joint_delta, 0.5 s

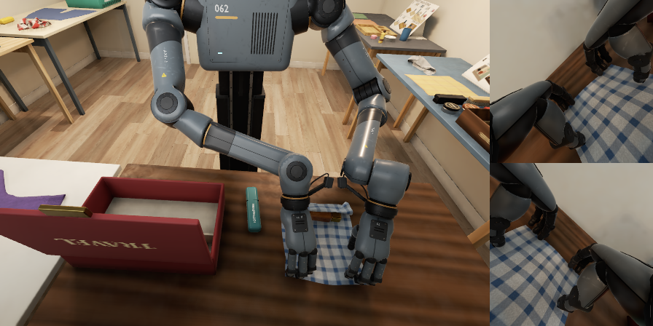R joints 48 7 -70 68 9 -68 80, 601 108 24, 3 1 -100, 100 1 3, 60, tips 16 8 124, 27 84 124, 6 85 125, -16 85 121. L joints 20 43 -33 92 37 -49 15, 620 239 25, 2 -1 -100, -94 35 -2, 59, tips 16 -9 124, 27 -85 125, 6 -85 125, -16 -85 121. Torso joints 755. Base. Camera 852 -60 582, -72 7 -69, 7 100 3

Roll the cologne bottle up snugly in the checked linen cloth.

R501500501500505497495501t500500500i500500500m500500500r500500500 L505499498495501496499501t500500500i500500500m500500500r500500500 B500500500
